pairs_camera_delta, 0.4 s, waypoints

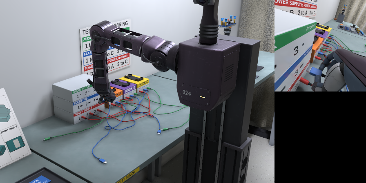R -174 56 1793, -35 70 62, 62 -32 72, 5, tips 15 26 91, 16 50 92, 5 38 53, -9 36 47, -18 35 43. Base. Camera 1642, 1 -93 -37

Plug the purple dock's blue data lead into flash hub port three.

position x=-4 y=+0 z=+4 rotation rx=-0.1 ry=+1.2 rz=+0.8 grip=-5 thumb thumb_x=+0 thumb_y=+9 thumb_z=-4 index index_x=+1 index_y=-9 index_z=-4 middle middle_x=+0 middle_y=-1 middle_z=+1 ring ring_x=+0 ring_y=+0 ring_z=+0 little little_x=+0 little_y=+0 little_z=+0 | base forward=+0 left=+0 turn_left=+0.0
